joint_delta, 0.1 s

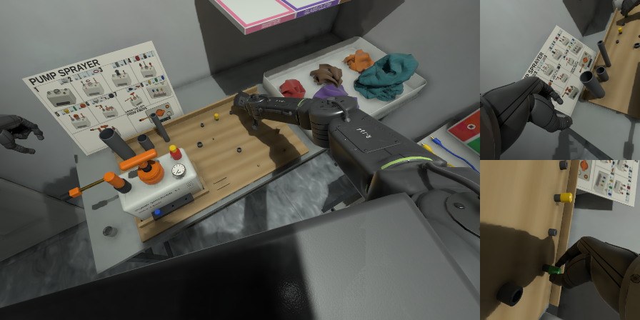R joints 62 20 -103 42 -1 -12 37, 716 -199 50, 59 -41 -69, 57 82 1, 6, tips 13 26 105, 13 51 106, 6 37 62, -8 33 55, -18 33 49. L joints 37 79 -36 100 82 -56 -2, 513 412 272, 0 0 -100, -95 31 0, 16, tips 13 -19 105, 13 -60 105, 5 -36 62, -8 -34 55, -18 -32 50. Torso joints 850. Base. Head -15 61. Camera 117 -15 682, 46 -13 -88, -26 -97 0

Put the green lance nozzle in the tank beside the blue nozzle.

R502502498504503498500494t501512496i502488495m500500497r500500498l501500498 L500500500500500500500500t501501500i500500500m500500500r500500500l500500500 B500500500
